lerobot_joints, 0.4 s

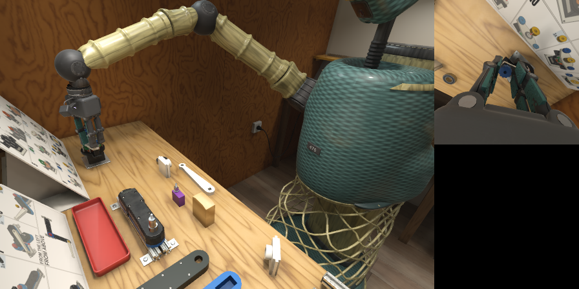R joints 128 24 33 71 -43 -72 -19, 912 -266 115, 0 -1 -100, 66 -76 1, 29. Torso joints 454. Base. Camera 814 501 485, -37 -79 -49, -92 40 4
{"j1.pos": 127.7, "j2.pos": 23.5, "j3.pos": 33.3, "j4.pos": 71.4, "j5.pos": -43.1, "j6.pos": -71.6, "j7.pos": -19.1, "grip.pos": 26, "t1.pos": 454.1, "forward.pos": 0.0, "left.pos": 0.0, "turn_left.pos": 0.0}

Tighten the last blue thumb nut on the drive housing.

{"j1.pos": 126.5, "j2.pos": 21.6, "j3.pos": 33.8, "j4.pos": 68.8, "j5.pos": -42.1, "j6.pos": -72.1, "j7.pos": -19.1, "grip.pos": 26, "t1.pos": 454.1, "forward.pos": 0.1, "left.pos": 0.0, "turn_left.pos": 0.0}
